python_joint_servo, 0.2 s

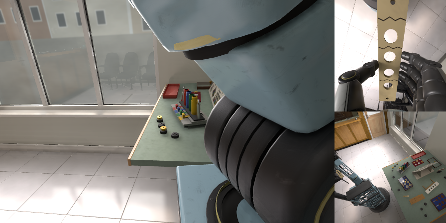R joints -17 29 19 102 -10 51 -68, 614 346 207, -1 2 -100, -31 95 2, 53, tips 0 -41 176, 30 35 178, 0 35 178, -30 35 178. Torso joints 530. Base. Camera 183 169 441, 0 -93 -38, -100 2 -5
arm.servo_j([-0.288, 0.502, 0.339, 1.777, -0.178, 0.890, -1.186])
arm.gripper.move(0.053)
arm.move_thumb(0.000, -0.041, 0.176)
arm.move_index(0.030, 0.035, 0.178)
arm.move_middle(0.000, 0.035, 0.178)
arm.move_ring(-0.030, 0.035, 0.178)
torso.move(0.530)
base.move(0.000, 0.000, 0.000)

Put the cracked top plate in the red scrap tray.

arm.servo_j([-0.284, 0.501, 0.341, 1.777, -0.175, 0.891, -1.190])
arm.gripper.move(0.038)
arm.move_thumb(0.000, -0.027, 0.173)
arm.move_index(0.030, 0.027, 0.176)
arm.move_middle(0.000, 0.027, 0.176)
arm.move_ring(-0.030, 0.027, 0.176)
base.move(0.028, -0.001, -0.048)
